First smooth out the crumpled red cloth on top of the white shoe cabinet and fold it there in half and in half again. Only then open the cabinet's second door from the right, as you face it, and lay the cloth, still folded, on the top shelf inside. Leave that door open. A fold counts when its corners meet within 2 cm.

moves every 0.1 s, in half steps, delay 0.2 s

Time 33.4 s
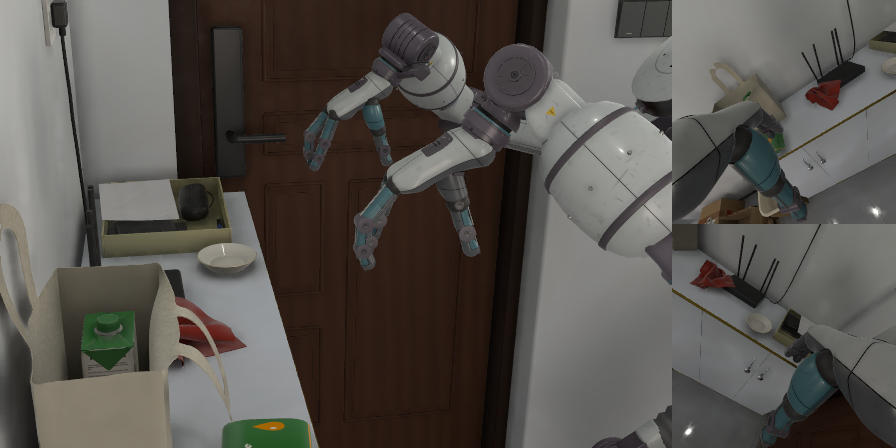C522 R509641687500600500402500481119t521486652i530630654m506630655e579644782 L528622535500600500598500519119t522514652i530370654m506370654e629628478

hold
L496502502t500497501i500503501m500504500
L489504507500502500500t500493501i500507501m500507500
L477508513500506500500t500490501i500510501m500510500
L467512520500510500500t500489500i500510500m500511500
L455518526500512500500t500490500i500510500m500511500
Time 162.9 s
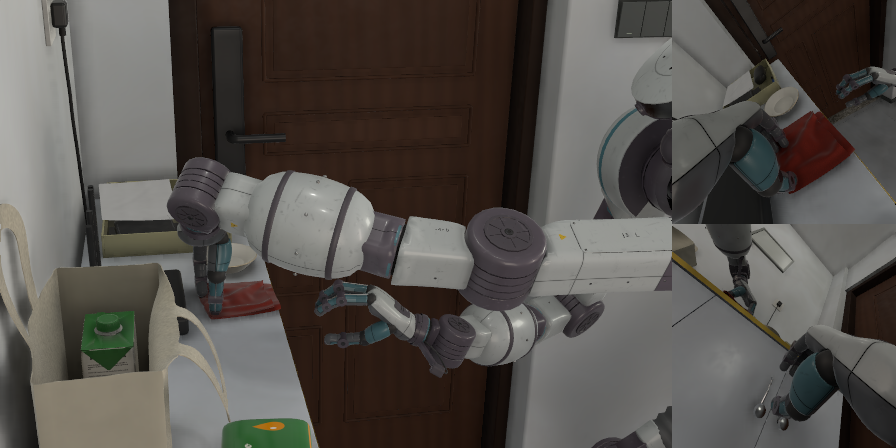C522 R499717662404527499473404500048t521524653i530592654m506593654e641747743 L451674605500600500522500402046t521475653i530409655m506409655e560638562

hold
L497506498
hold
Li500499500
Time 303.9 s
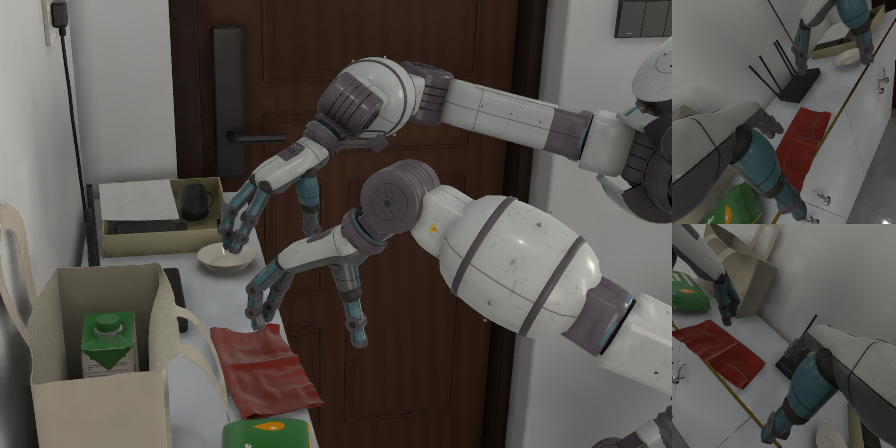C522 R477646599485599491415483450118t522490653i530627654m506629655e545617725 L493654541495600502594506466119t521511653i530373654m506370655e615640485

Rt499510500i500490500m500489500 L488510509500516500500t500491500i500510500m500511500
Rt499510500i500490500m500489500 L488510509500520500500t500491500i500509500m500511500
Rt500511500i500490500m500489500 L488510509498520499500t500490500i500509500m500511500
Rt500511500i500489500m500489500 L487510510498520499500t500490500i500510500m500511500
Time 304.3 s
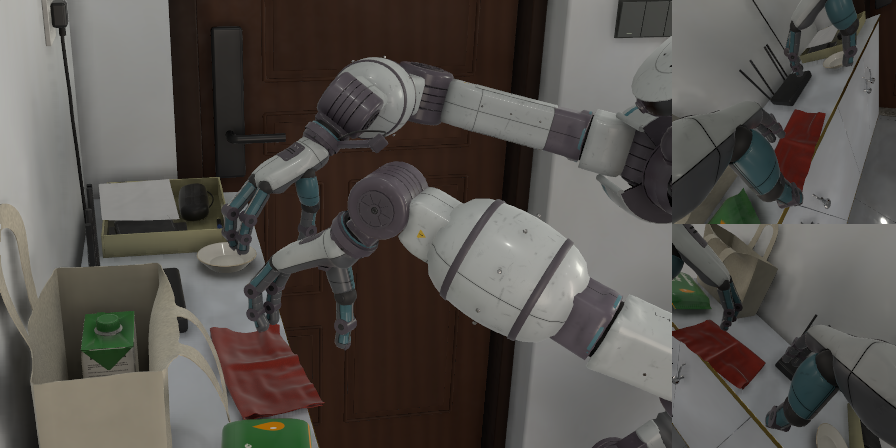C522 R477646599485599491415483450090t521505653i530614655m506617655e545617725 L491656543496600502590505456092t521497654i530386655m506383655e612641486

Rt500510500i500489500m500489500 L487510510498520499500t500491500i500510500m500511500
Rt500509500i500489500m500489500 L487510510498520499500t500491500i500510500m500511500
Rt500508500i500490500m500489500 L489510511500520500500t500492500i500510500m500511500
R500500500500498500500t500501500i500495500m500495500 L487510510500520500500t500492500i500510500m500511500
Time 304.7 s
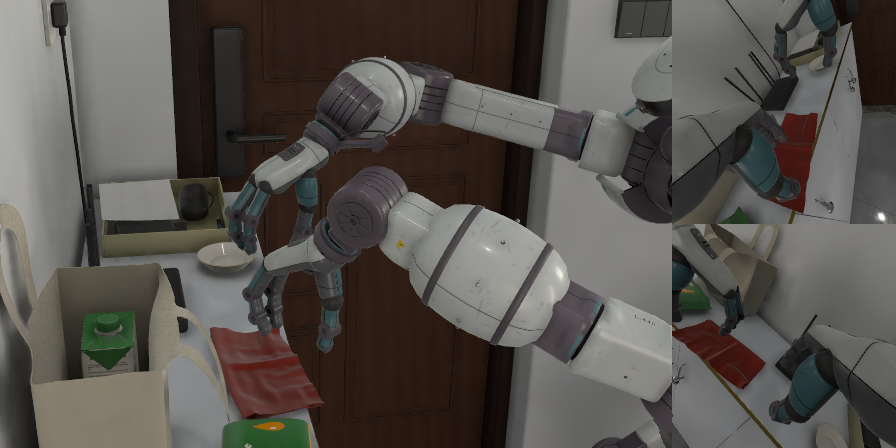C522 R477646599485599491415483450063t521518653i530600655m506603655e545617725 L488658545497600501582503442067t521485654i530398655m506397655e608643490

Rt500502500i500496500m500495500 L487510510498520499500t500492500i500511500m500511500
Rt500499500m500499500 L487510510498520499500t500491500i500506500m500506500
Rt500506499i500494499m500497499 L487510510498518499500t500497500i500505500m500504500
Rt500501500i500500499m500499500 L487510510498518499500t500496500e478496518
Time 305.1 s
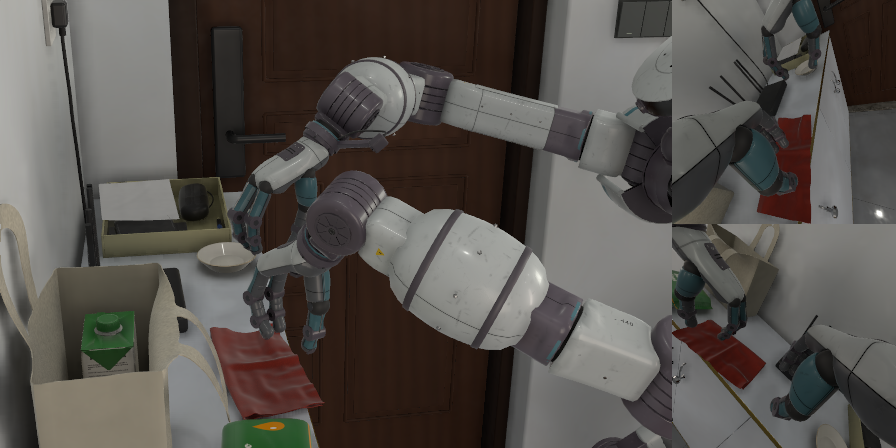C522 R477646599485599491415483450051t521522653i530592655m506594655e545618725 L485660547498600501572502430044t521475654i530411655m506411655e603644493

Rt500502500i500499500 L488510509498520499500t500497499i500504499m500503499
Ri500503500m500499500 L489510511501520498500t500498500i500500499m500501500
L487510510501520498500
Ri500501500 L487510510498520499500
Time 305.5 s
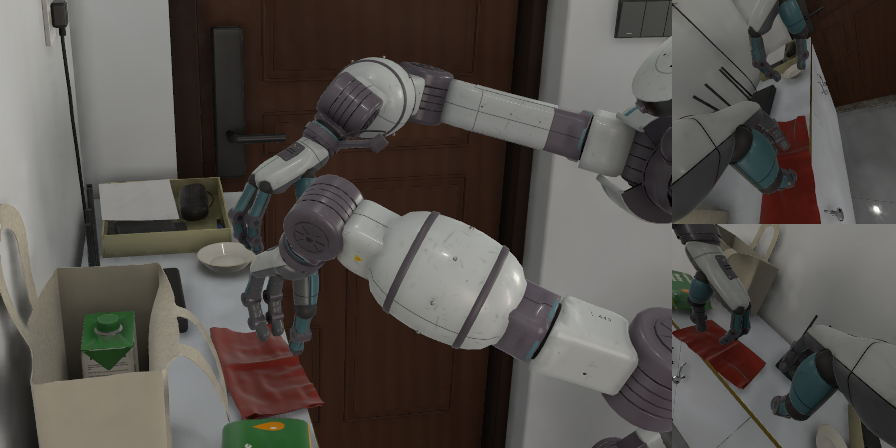C522 R477646599485599491415483450047t521524653i530590654m506593654e545618725 L483662549499600501561501421035t522470653i530415655m506414654e598644498

L487510510498520499500
L489510511498520499500
L488510509498520499500
L487510510498518499500
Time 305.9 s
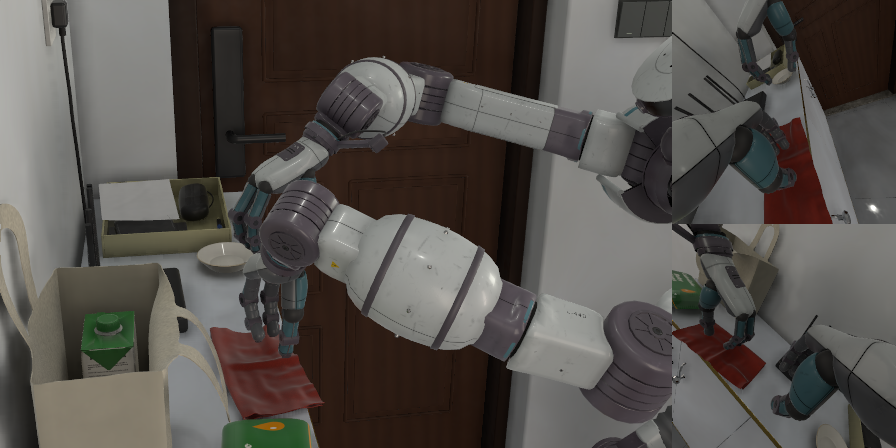C522 R477646599485599491415483450046t521525653i530591654m506592654e545618725 L480664551500600501548501412036t521470654i530414654m506414655e592645503

L491516508498514499500
L492522507498512499500
L495524504500508500500
L498522503
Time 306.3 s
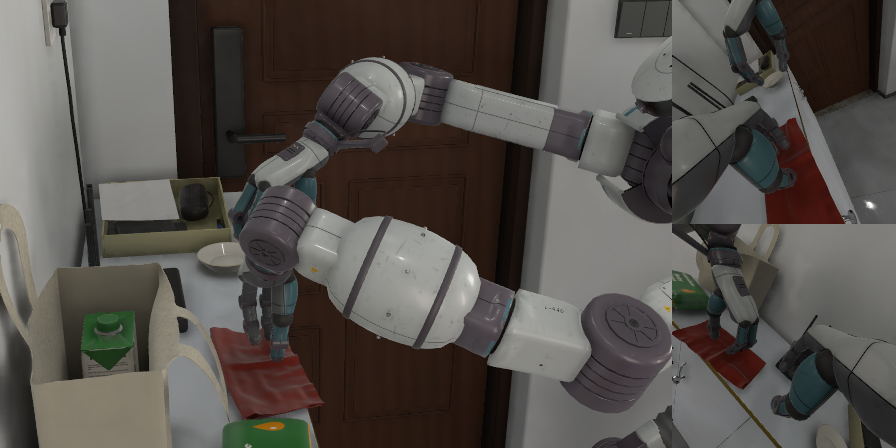C522 R477646599485599491415483450046t521525653i530591654m506592654e545618725 L478667553501600500537500407036t521470654i530414654m506414655e587645509

L500518500e504502495
L501512498
hold
L500502500
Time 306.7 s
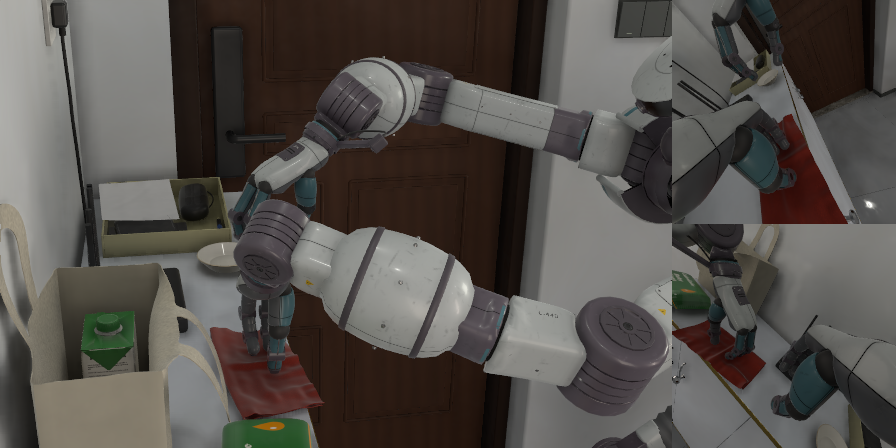C522 R477646599485599491415483450046t521525653i530591654m506592654e545618725 L477672554501600500534500406036t521470654i530414654m506414655e586647510

hold
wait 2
L500508503
L499516504
L498518503
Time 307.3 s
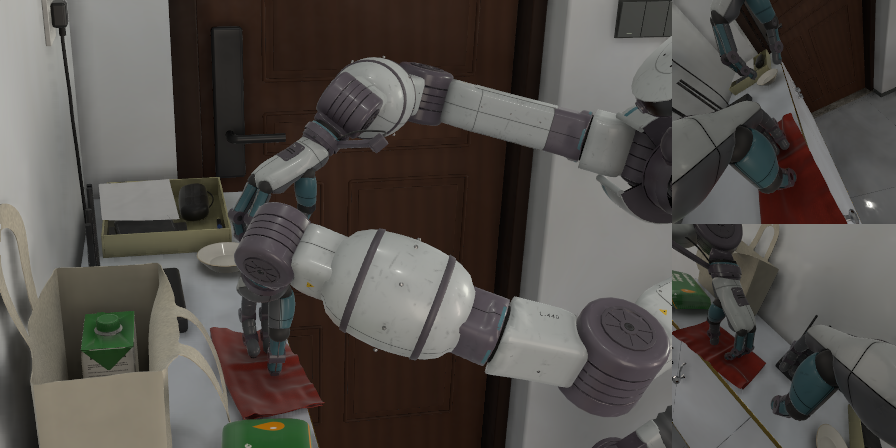C522 R477646599485599491415483450046t521525653i530591654m506592654e545618725 L477672553501600500534500406036t521470654i530414654m506414655e586647509

L499516502
L500516500
L500520500
Lt500500499m500499500
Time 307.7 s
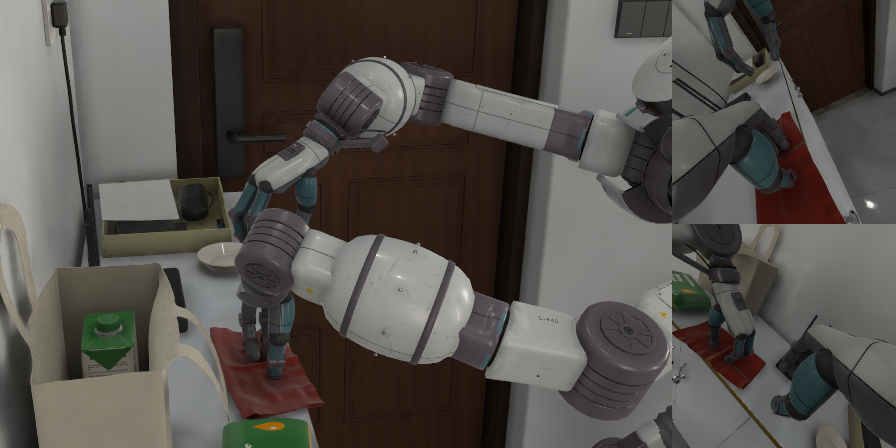C522 R477646599485598491415483450046t521525653i530591654m506592654e545618725 L477675554500600500534500406036t521471654i530414654m506414655e587648509

L498522499t501499499
L498524499
Lt501498500m500501501
Lt501496501i500503501m500504501
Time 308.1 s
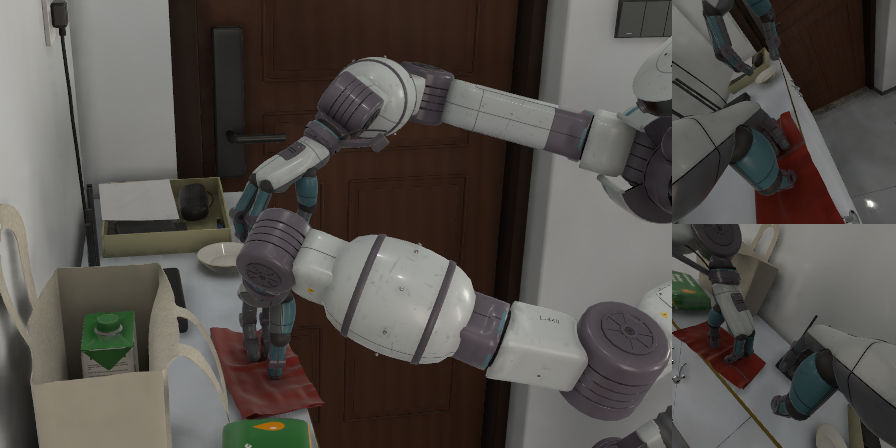C522 R477646599485598491415483450046t521525653i530591654m506592654e545618725 L477675554500600500534500406037t521471653i530414654m506415654e587649509

hold
L497526498t501499500i500504500m500505500
L497526498i500506500m500505500
Lm500505500
Lt501499500i500505500m500505500
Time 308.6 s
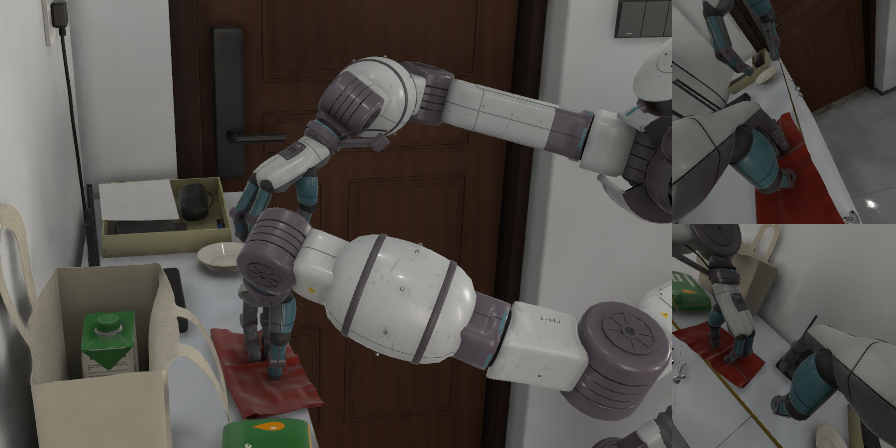C522 R478646599485598491415483450046t521525653i530591654m506592654e545618725 L477675554500600500534500406033t520471654i530416655m506418655e587649509

Lt501499500i500501500m500505500
Lm500505500
Lm500505500
Lm500505500
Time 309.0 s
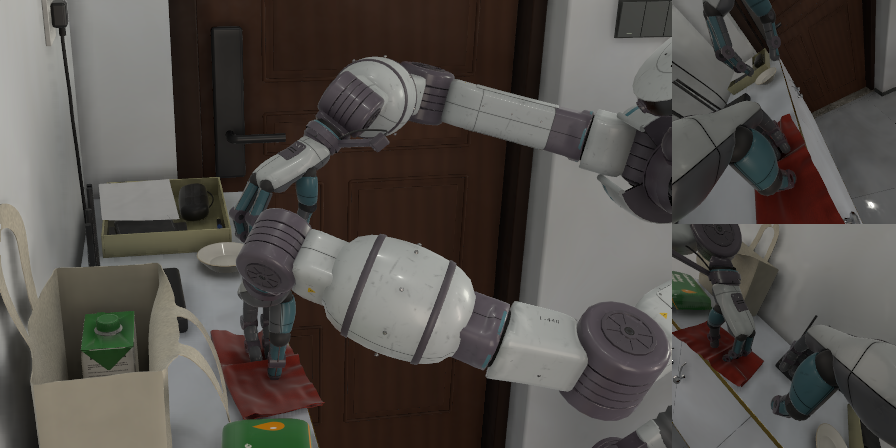C522 R477646599485598491415483450046t521525653i530591654m506592654e545618725 L477675555500600500534500406029t520472653i529421655m506425654e586649509

Lm500505500
L498526496m500505500
Lm500505500
Lt501497500i501500500m500500499
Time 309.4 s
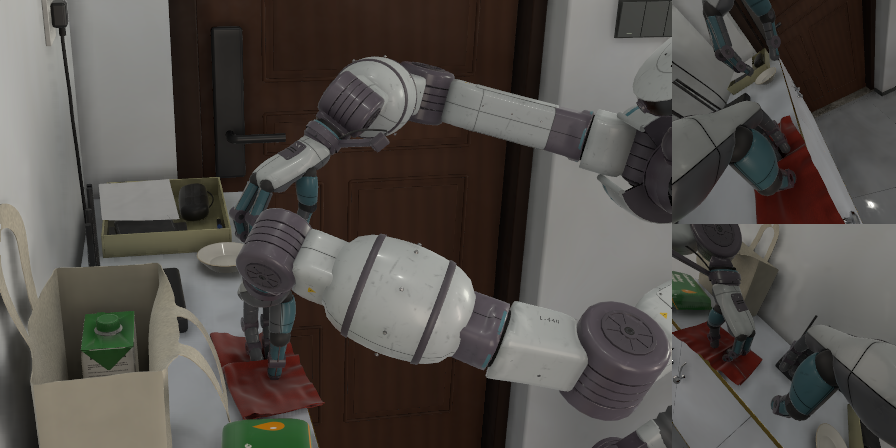C522 R477646599485598491415483450046t521525653i530591654m506592654e545618725 L477675555500600500534500406026t520472653i529422654m506430654e586649509

Lt502484497i500507498m500503498
Lt503472493i500515495m500507496
Lt504465489i500520493m501510496
Lt503474491i500515495m501508497
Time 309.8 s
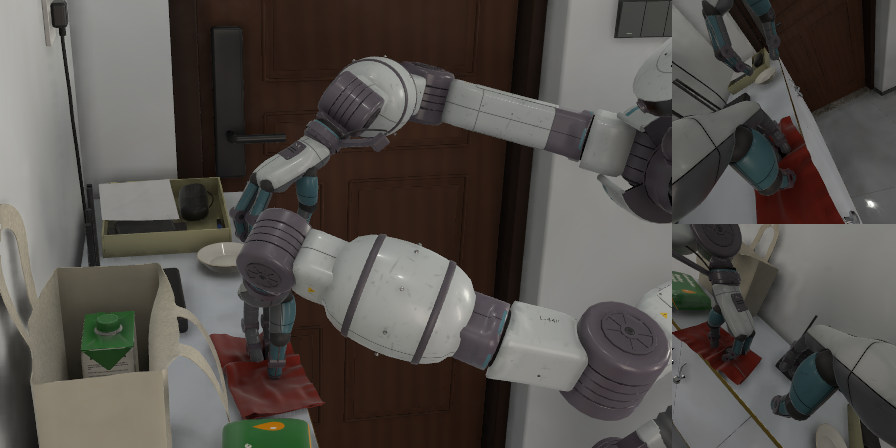C522 R478646599485598491415483450046t521525653i530591654m506592654e545618725 L477675554500600499534499406022t521470653i530423654m506433653e587649509

Lm501507498
Lt502480493i499512496m500507498
Lt502479492i499513495m500508497
Lt502478492i499514495m500509497
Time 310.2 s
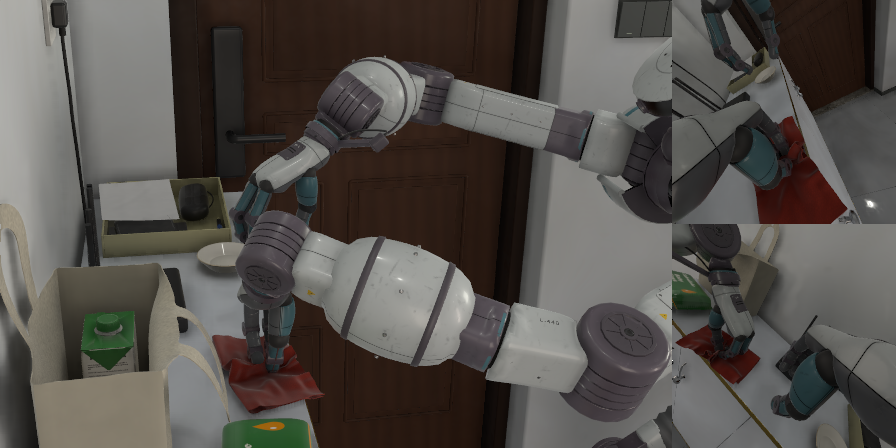C522 R477646599485598491415483450046t521525653i530591654m506592654e545618725 L477676554500600500534500406000t523453649i530434651m507438652e587649509

Lt502477491i500515494
Lt503476491i500516494m501509497
Li500517493m501509496
Lt502475490
Lt502474490i499517493m502508496
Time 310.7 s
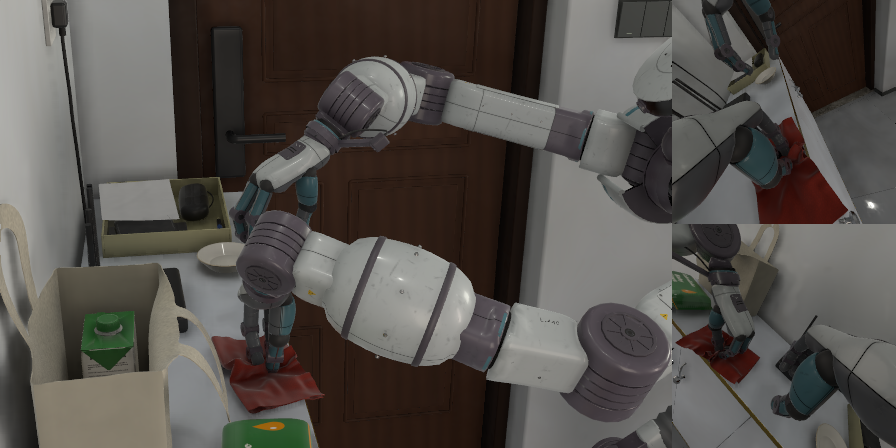C522 R477646599485598491415483450046t521525653i530591654m506592654e545618725 L477675554500600500534500406000t523453650i530434652m505441652e587649509

L500522497498502499500i498517493
hold
Lt501473489i497518493
Li497518492
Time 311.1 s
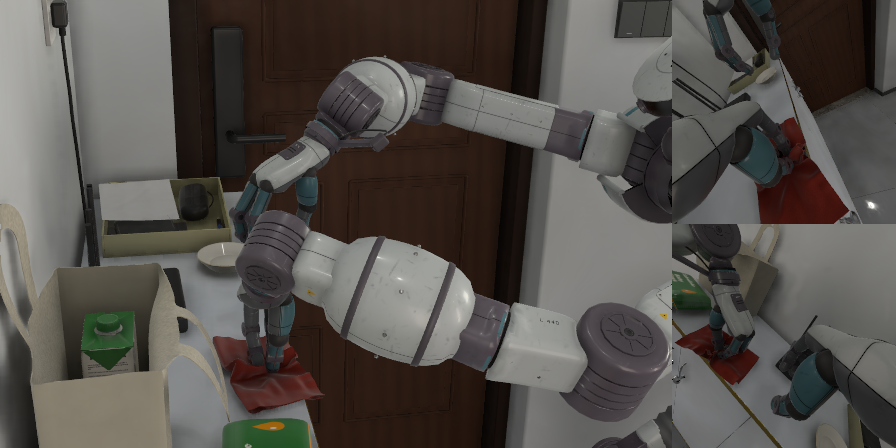C522 R477646599485598491415483450046t521525653i530591654m506592654e545618725 L477675554500600500533500406000t524453651i532435653m507442653e586649510

R497504500500502500500t500502500i500499500m500499500 L498522499
R504510508499504504500t500503500m499500500 L498516499
R512516520497506510500t501508499i500496500m500498500 L497508498
R525526537494508518500t500501500i500500501m500501500 L497492498m499508495
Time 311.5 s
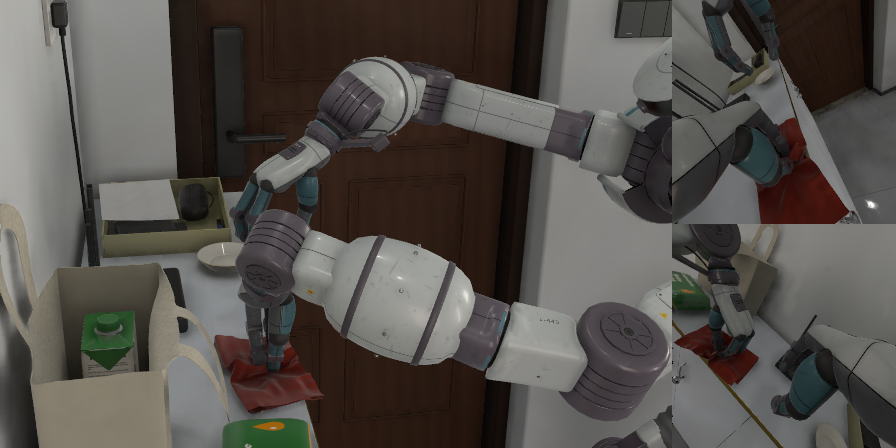C522 R478646599485598491415482451045t521526653i530591654m506591654e545618726 L477675554500600500533500406000t524454651i530435653m508442653e586649510

R538534552490512525500t500498500i500500501m500499500 L498474499
R553542566488516531500i500501500e531538584 L502454501t502472488i500519491e499490504
R559546574487518536500e535546585 L502442501i500520491e496470505
R561550575489520537500e536558578 L500442500e494458505
